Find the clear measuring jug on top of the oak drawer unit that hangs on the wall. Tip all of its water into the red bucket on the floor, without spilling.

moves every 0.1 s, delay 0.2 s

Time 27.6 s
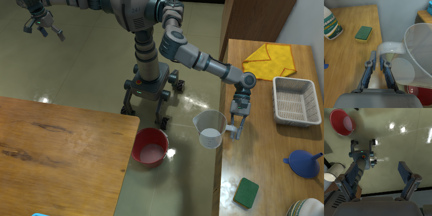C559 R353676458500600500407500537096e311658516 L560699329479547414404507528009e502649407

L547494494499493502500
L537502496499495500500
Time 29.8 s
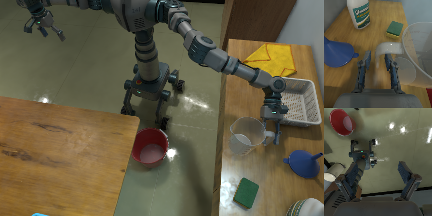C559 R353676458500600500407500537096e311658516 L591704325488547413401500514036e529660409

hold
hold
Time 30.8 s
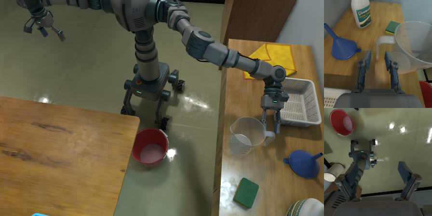C559 R353676458500600500407500537096e311658516 L592698336488547412401500513036e526652409

L504488522
L503491513
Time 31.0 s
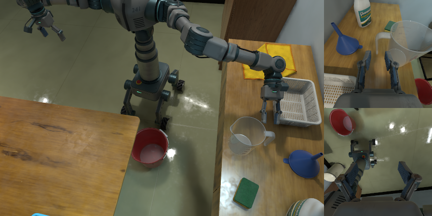C559 R353676458500600500407500537096e311658516 L593694344489547412401500513036e524648410

L501494506
L500497503
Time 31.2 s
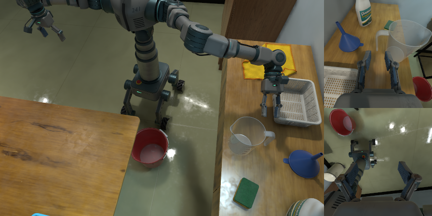C559 R353676458500600500407500537096e311658516 L594692349488547412401500513036e524646411

hold
hold
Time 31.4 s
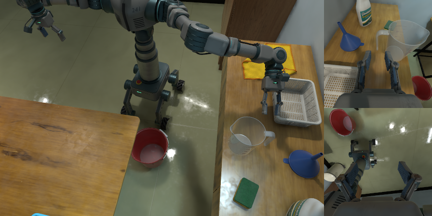C559 R353676458500600500407500537096e311658516 L594691350488547413401500514036e524646411

hold
hold
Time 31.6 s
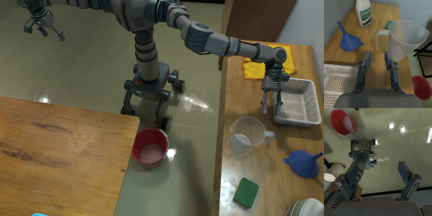C559 R353676458500600500407500537096e311658516 L594691351488547413401500514036e524646411

hold
hold
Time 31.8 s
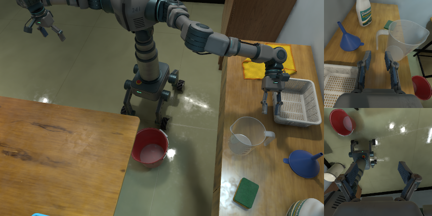C559 R353676458500600500407500537096e311658516 L594691351488547413401500514036e525646411

hold
hold
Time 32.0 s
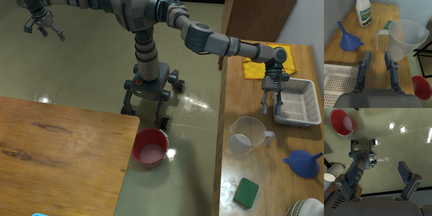C559 R353676458500600500407500537096e311658516 L594691351488547413401500514036e525646411

hold
hold
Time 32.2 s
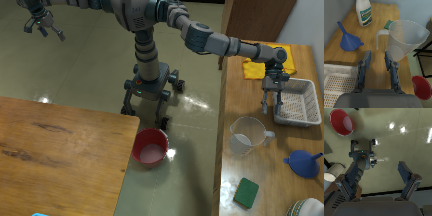C559 R353676458500600500407500537096e311658516 L594691351488547413401500514036e525646411

hold
hold
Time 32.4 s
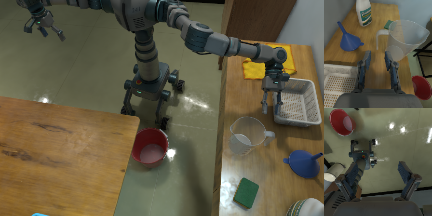C559 R353676458500600500407500537096e311658516 L594691351488547413401500514036e525646411

hold
hold
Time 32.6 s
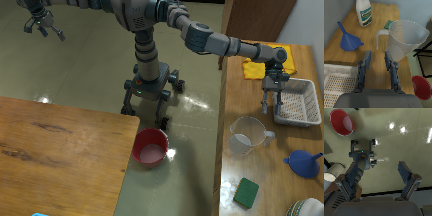C559 R353676458500600500407500537096e311658516 L594691351488547413401500514036e525646411

hold
hold
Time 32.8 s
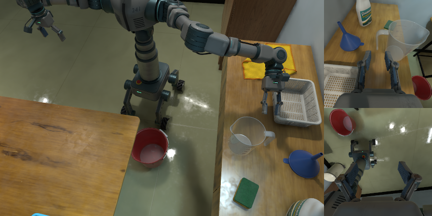C559 R353676458500600500407500537096e311658516 L594691351488547413401500514036e524646411

done
